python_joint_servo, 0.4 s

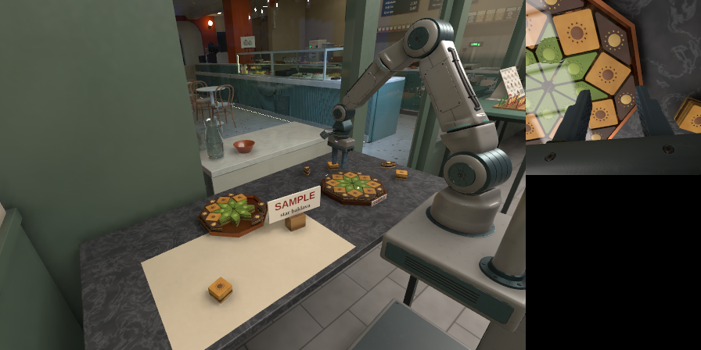R joints 14 28 10 112 -7 40 -80, 526 -51 952, 1 0 -100, 98 -18 1, 44. Torso joints 545. Base. Camera -89 812 1415, 72 -53 -44, -61 -79 -6
arm.servo_j([0.253, 0.486, 0.175, 1.949, -0.119, 0.707, -1.400])
arm.gripper.move(0.044)
torso.move(0.545)
base.move(0.000, 0.000, 0.000)

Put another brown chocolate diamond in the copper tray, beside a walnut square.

arm.servo_j([0.454, 0.494, 0.153, 1.950, -0.115, 0.703, -1.593])
